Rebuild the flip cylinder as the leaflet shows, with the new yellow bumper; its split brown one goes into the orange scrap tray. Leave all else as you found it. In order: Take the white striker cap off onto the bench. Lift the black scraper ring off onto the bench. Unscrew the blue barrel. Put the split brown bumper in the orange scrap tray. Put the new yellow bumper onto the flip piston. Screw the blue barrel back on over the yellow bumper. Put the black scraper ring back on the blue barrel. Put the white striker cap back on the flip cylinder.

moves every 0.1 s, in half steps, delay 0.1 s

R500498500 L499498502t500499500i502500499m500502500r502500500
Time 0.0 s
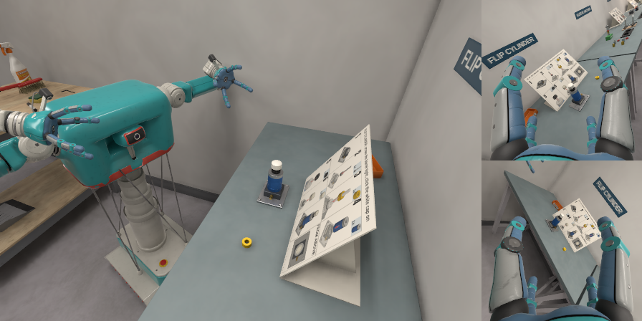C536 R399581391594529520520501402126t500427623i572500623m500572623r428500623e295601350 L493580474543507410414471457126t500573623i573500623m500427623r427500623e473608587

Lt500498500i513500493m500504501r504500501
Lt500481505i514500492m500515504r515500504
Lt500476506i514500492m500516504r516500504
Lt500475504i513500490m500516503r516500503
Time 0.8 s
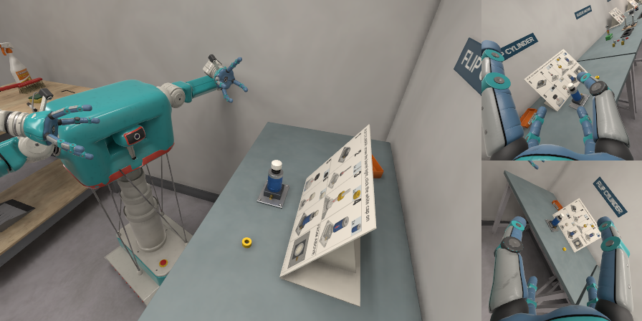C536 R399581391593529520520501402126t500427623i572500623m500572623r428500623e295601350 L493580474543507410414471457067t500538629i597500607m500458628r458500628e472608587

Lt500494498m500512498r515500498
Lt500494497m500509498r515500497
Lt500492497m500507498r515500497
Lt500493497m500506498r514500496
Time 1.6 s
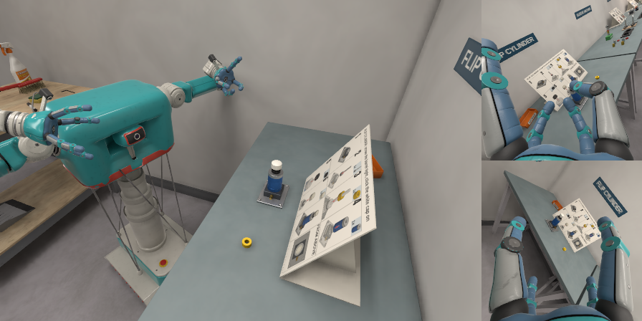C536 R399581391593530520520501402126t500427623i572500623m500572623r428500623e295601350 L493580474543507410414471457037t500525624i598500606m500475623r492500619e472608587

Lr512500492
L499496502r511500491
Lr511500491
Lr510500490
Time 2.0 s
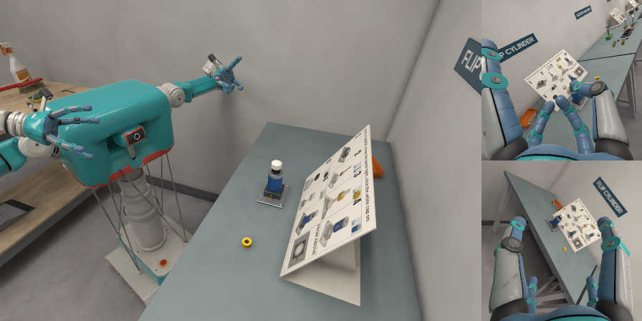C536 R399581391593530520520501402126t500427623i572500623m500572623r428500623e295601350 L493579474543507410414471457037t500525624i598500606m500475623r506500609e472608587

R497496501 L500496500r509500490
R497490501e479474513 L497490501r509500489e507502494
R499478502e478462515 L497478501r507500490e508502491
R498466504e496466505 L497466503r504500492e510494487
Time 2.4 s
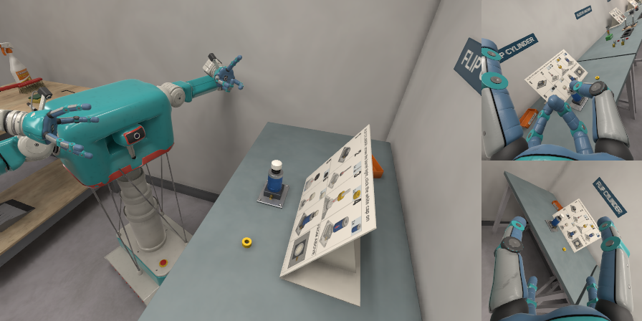C536 R399579392594529520520501402126t500427623i572500623m500572623r428500623e293596352 L492577474543507410414471457037t500525624i598500606m500475623r516500596e474608585

R499456502e505468498 L500456500r502500494e511482485
R498448499e506460496 L500446500r501500495e510470487
R498446499e505458498 L499446502r500500495e508466491
R499452502e505462498 L499452502r500500495e506468492
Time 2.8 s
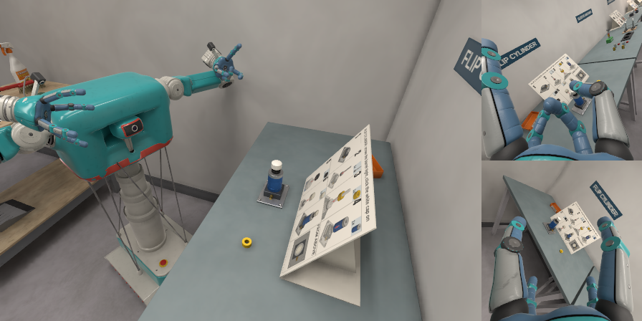C536 R399568392594529520520501402126t500427623i572500623m500572623r428500623e294588351 L492567474543507410414471457037t500525624i598500606m500475623r518500589e476602583

R500458500e503464497 L500456500r500500495e505470493
R500454500e503462499 L500454500r500500495e505468493
R500458500e503466499 L497460501r500500495e502472494
R499462502e503468499 L497462501r499500495e502474496
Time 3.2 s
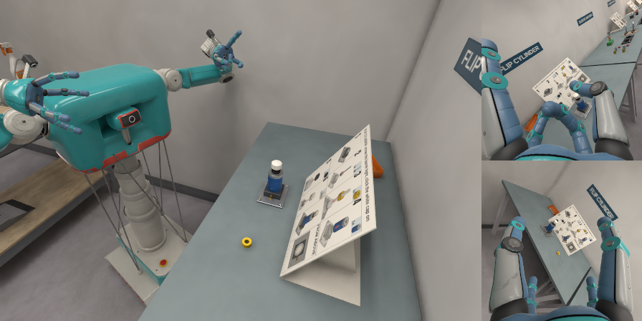C536 R399559392593530520520501402126t500427623i572500623m500572623r428500623e295579351 L492558474543507410414471457037t500525624i598500606m500475623r518500583e477595581

R500456500e503464497 L500454500r499500496e503466493
R500452500e505460498 L500450500e505464493
R500454500e505464498 L500456500e503468493
R500456500e505466498 L500458500e502470494
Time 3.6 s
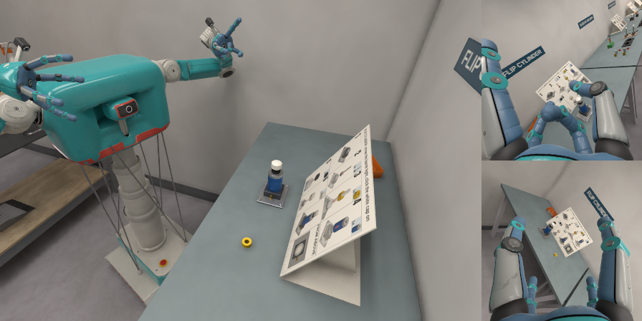C536 R399550392593530520520501402126t500427623i572500623m500572623r428500623e296571350 L492548474542507410414471457037t500525624i598500606m500475623r517500579e478587580

R498454499e505464498 L499454502e503466493
R497456501e505466498 L499456502e503468493
R499460502e508470497 L500460500e504474491
R500466500e508474497 L500466500e502480490
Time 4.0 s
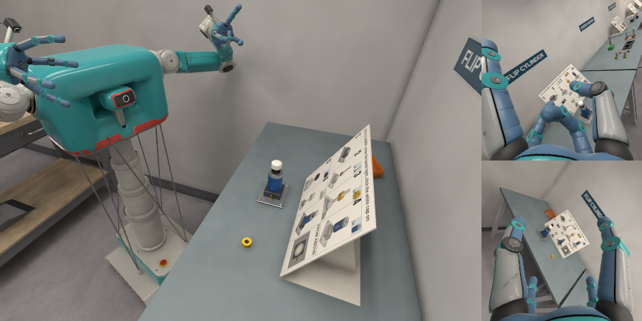C536 R399541392593530520520501402126t500427623i572500623m500572623r428500623e297564350 L493539474542507410414471457037t500525624i598500606m500475623r517500579e479580578

R500476500e506484496 L500476500e502488490
R500488500e506498496 L497488501e502502494
Le502504494
L500496500
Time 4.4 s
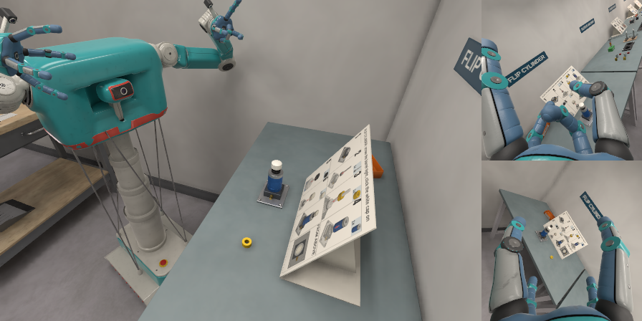C536 R399538391593530520520501402126t500427623i572500623m500572623r428500623e298562349 L492537474542507410414471457037t500525624i598500606m500475623r517500579e479579576

hold
hold
R523504508503506508500t500503500i497500500m500497500r503500500 L514510489504500500500
R547510512507512514500t500512500i489500500m500489500r511500500e531428494 L530526476508498501500
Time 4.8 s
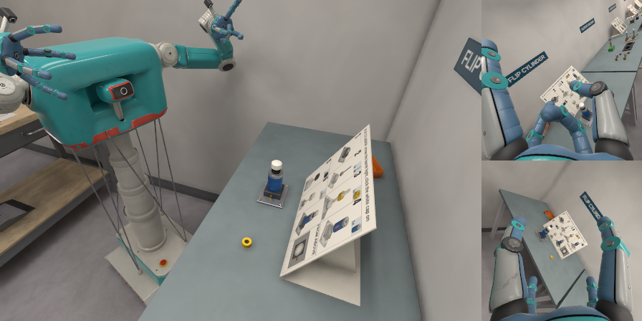C536 R401539392593532519519503402126t500428623i572500623m500572623r428500623e299558349 L493538473543509410414471457037t500525624i598500606m500475623r517500579e479579576

R561512511506514516500i488500500m500488500r512500500e567446481 L539536471510498502500
R563514510507514518500t500510499i490500499m500490499r510500499e600466476 L540544469513498501500
R563516510509516519500t500507499i490500499m500490499r510500499 L540548467514496502500
R572518516510518522500t500505500i489500500m500489500r511500500 L540558467516496503500
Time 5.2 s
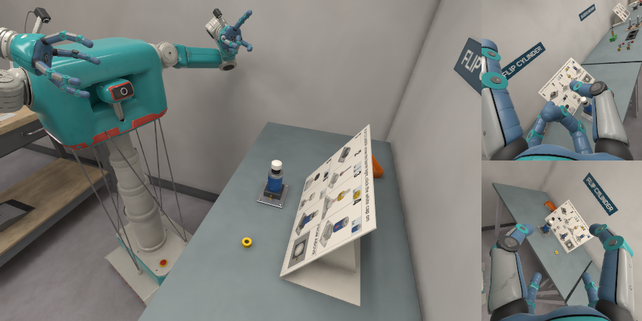C536 R415543394589544511507510401102t500442623i557500623m500557623r443500623e318549345 L502548466544518412416474452037t500525624i598500606m500475623r517500579e482578573

R584522521510520526500t500505500i488500500m500488500r512500500 L541574466520496504500
R591526522510522528500t500506500i488500500m500488500r512500500 L538586468522496505500
R590528524510522528500t500507500i488500500m500488500r512500500 L530596476524496504500
R580532526511522529500t500508500i488500500m500488500r512500500 L515600487525496502500
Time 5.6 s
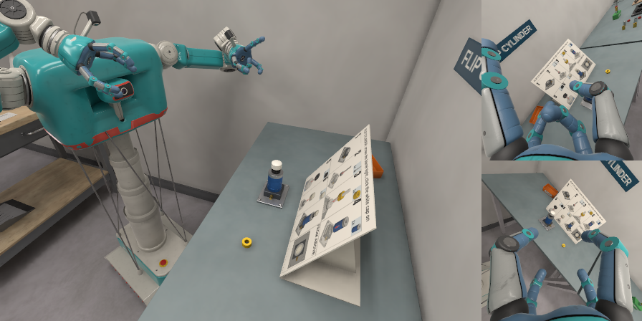C536 R434549399579561501489517402081t500449623i543500623m500543623r457500623e348544347 L511567459546533418418480446037t500525624i598500606m500475623r517500579e484581568

R575536528511522529500t500509500i489500500m500489500r511500500 L502602496524494504500
R569540528510522528500t500509500i495500500m500495500r505500500 L489602504524494504500
R564544528510522528500t500512500i495500500m500495500r505500500 L480602511524496504500
R556548531511522529500t500503500i498500500m500498500r502500500 L472600520523496503500
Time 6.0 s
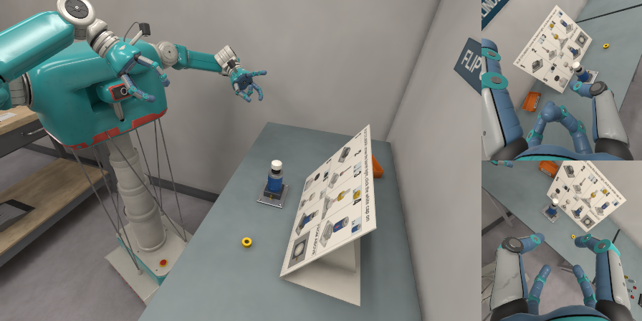C536 R449559404563578494468519407060t500461623i534500623m500534623r466500623e370541356 L509591460548549427420489440037t500525624i598500606m500475623r517500579e483587568

R549550532511522529500t500507499i486500497m500486497r514500497 L463594525520496504500
R542554534511522529500t500504500i499500500m500499500r501500500 L459588530518496504500
R538558534511522529500t500508499i491500498m500491498r509500498 L459582530518496504500
R532564536511522529500t500502500i505500501m500505501r495500501 L462568527516496503500
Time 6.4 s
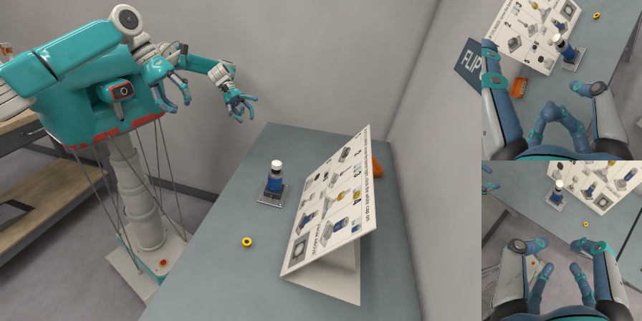C536 R459572412542590493449517416046t500468623i527500622m500527622r473500622e385543367 L501612466548560436422496437037t500525624i598500606m500475623r517500579e478594571

R527566538510522528500 L472548520510498502500
R519572541510522528500t500499501 L482530512506500501500
R513574541511524529500 L491514507
R507576540512522527500
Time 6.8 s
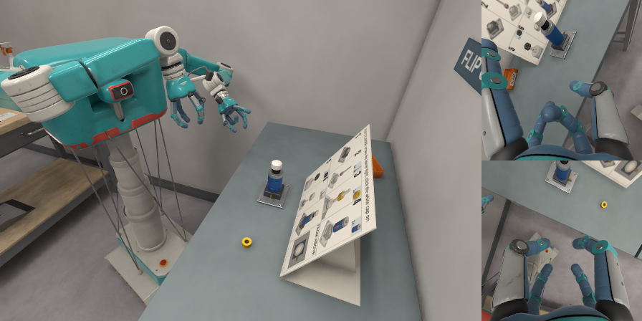C536 R463588420520598494432509427050t500468623i531500623m500531623r469500623e396549379 L497620469549564440423499436037t500525624i598500606m500475623r517500579e475597572

R500578539510520526500
R496568535508518523500
R496552529505514518500
R496532518504508511500
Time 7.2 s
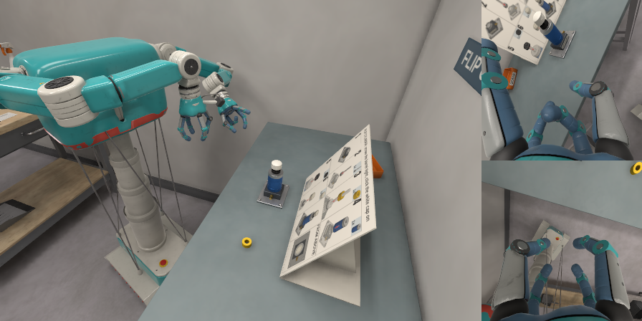C536 R462604428502600499422501437050t500468623i531500623m500531623r469500623e401557387 L497620469548564440423499436037t500525624i598500606m500475623r517500579e475597572

R496512509503504503500
R497502503
hold
R500498500500500500500
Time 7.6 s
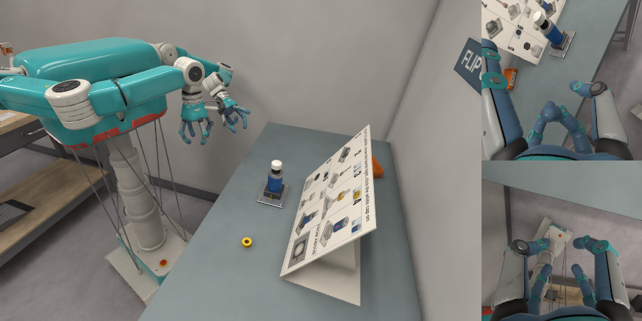C536 R462606429500600500421500439050t500468623i531500623m500531623r469500623e402558388 L497620469548564440423499436037t500525624i598500606m500475623r517500579e475597572

hold
R499496502
B503500502
B513500506
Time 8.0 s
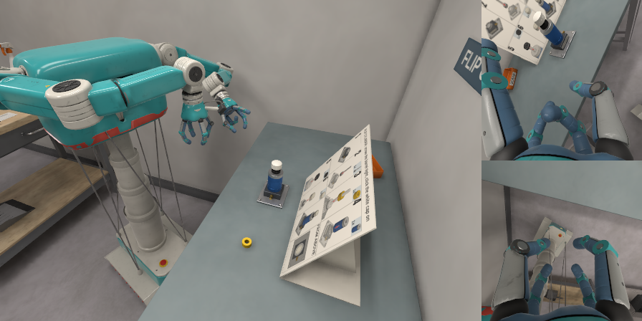C536 R462605429500600500421500439050t500468623i531500623m500531623r469500623e402558388 L497619469548564440423499436037t500525624i598500606m500475623r517500579e476597572

B525500513
B535501520
B545501526
B554502529
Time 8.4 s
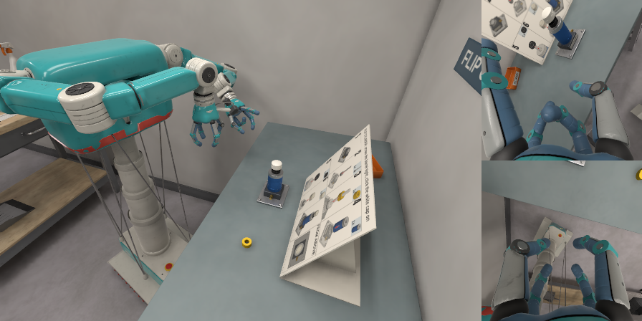C536 R476606424500600500424500435050t500468623i531500623m500531623r469500623e418558380 L509619466551564443426499432037t500525624i598500606m500475623r517500579e482597568

B560503529
L502500501 B563503528
B564504527
B561504524
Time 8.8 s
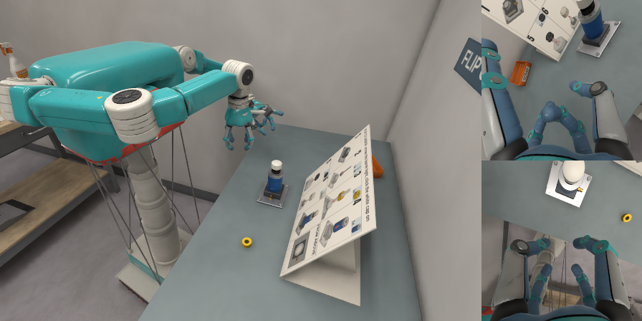C536 R503606419500600500432500427050t500468623i531500623m500531623r469500623e450558369 L530620464557564449434499425037t500525624i598500606m500475623r517500579e493596563

B557505517
L500496500 B550506511
B540506503
L495496502500500500500 B530507493
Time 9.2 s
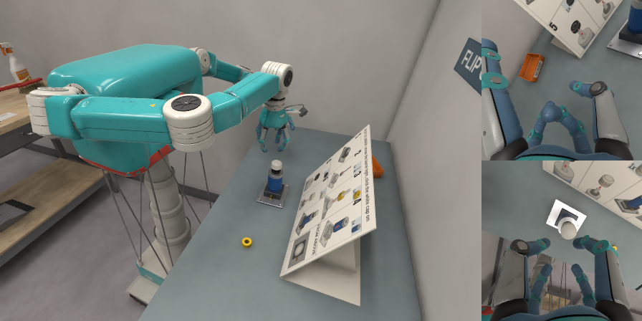C536 R525606417500600500439500421050t500468623i531500623m500531623r469500623e476558363 L549620465562564454441499419037t500525624i598500606m500475623r517500579e501596560

B517507486
hold
hold
hold
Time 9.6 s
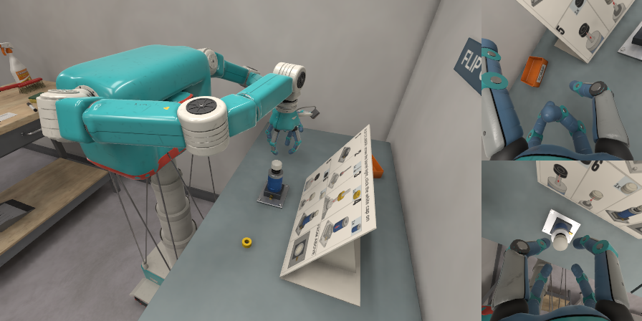C536 R528606413500600500437500422050t500468623i531500623m500531623r469500623e479558360 L553620460561564453440499420037t500525624i598500606m500475623r517500579e508596556

hold
hold
hold
hold
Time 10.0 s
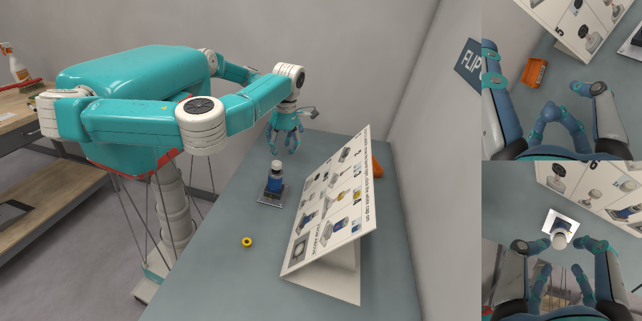C536 R528606413500600500437500423050t500468623i531500623m500531623r469500623e478558360 L553620460560564453439499420037t500525624i598500606m500475623r517500579e508596556

L497496501
hold
hold
R495514502 B500500500
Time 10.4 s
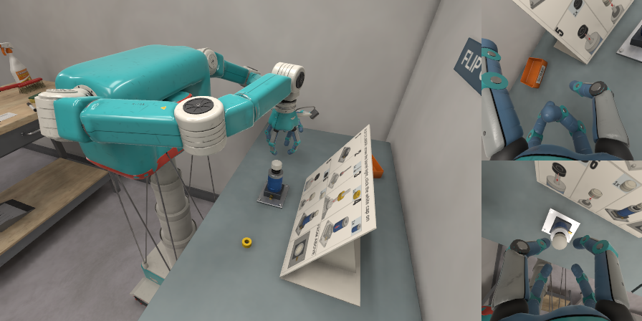C536 R528606413500600500437500423050t500468623i531500623m500531623r469500623e478558360 L552620460560564453439499420037t500525624i598500606m500475623r517500579e508596556

R489532504
R488544503
R489544504
R492538503
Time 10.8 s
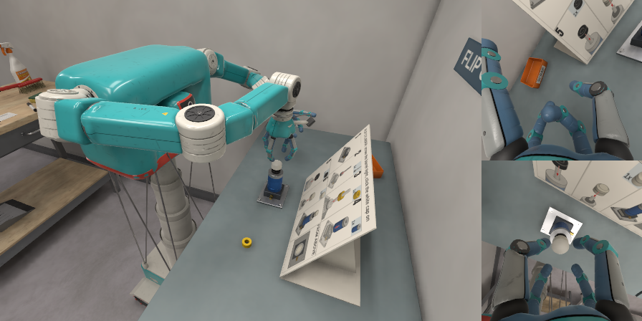C536 R526614414500600500437500423050t500468623i531500623m500531623r469500623e478563359 L553620460560564453439499420037t500525624i598500606m500475623r517500579e508596556

R495530502
R497526501
R499524502
R500516500
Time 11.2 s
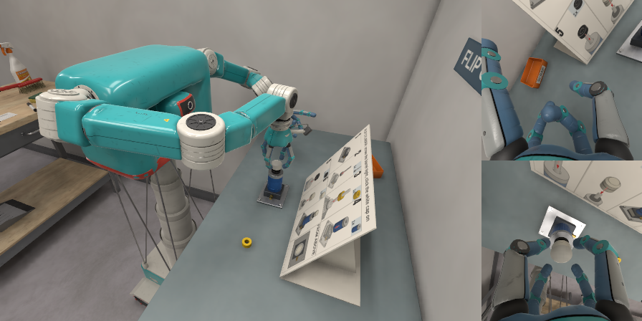C536 R525621414500600500437500423050t500468623i531500623m500531623r469500623e478567359 L552620460560564453439499420037t500525624i598500606m500475623r517500579e508596556

hold
R498498499
R497498501
hold
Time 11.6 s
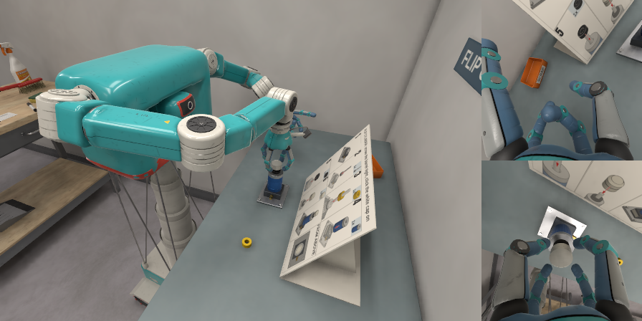C536 R525622414500600500437500423050t500468623i531500623m500531623r469500623e478567359 L552620460560564453439499420037t500525624i598500606m500475623r517500579e508596556

hold
hold
hold
hold
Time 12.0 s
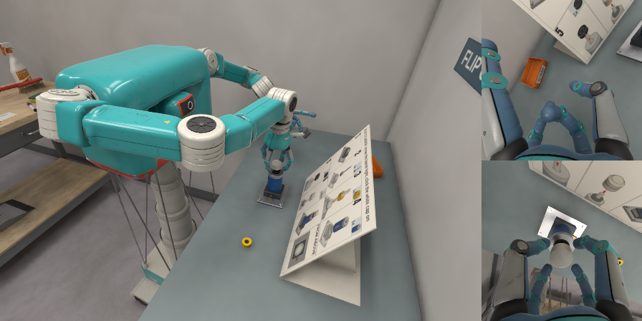C536 R525622414500600500437500423050t500468623i531500623m500531623r469500623e478567359 L552620460560564453439499420037t500525624i598500606m500475623r517500579e508596556

R497494501
hold
hold
hold
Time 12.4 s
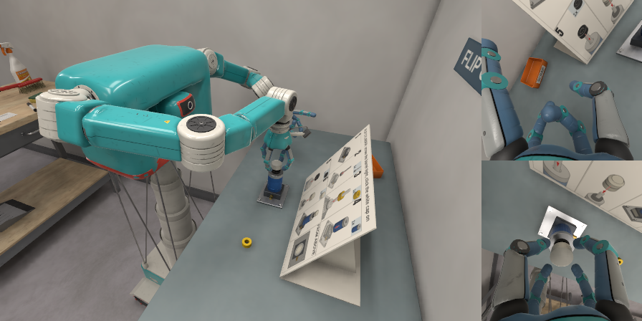C536 R525622414500600500437500423050t500468623i531500623m500531623r469500623e478567359 L552620460560564453439499420037t500525624i598500606m500475623r517500579e508596556

Rt500506500i495500500m500495500r505500500
hold
Rt500506500i495500500m500495500r505500500
Rt500506500i495500500m500495500r505500500
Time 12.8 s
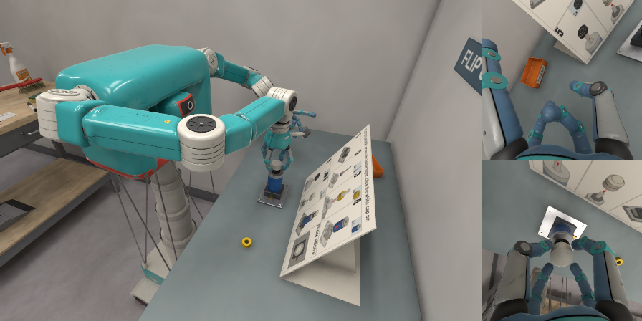C536 R525622414500600500437500423040t500474623i527500623m500527623r473500623e478567359 L552620460560564453439499420037t500525624i598500606m500475623r517500579e508596556

Rt500506500i495500500m500495500r505500500
Rt500506500i495500500m500495500r505500500
Rt500500499i499500500m500495500r505500500
Rm500495500r505500500
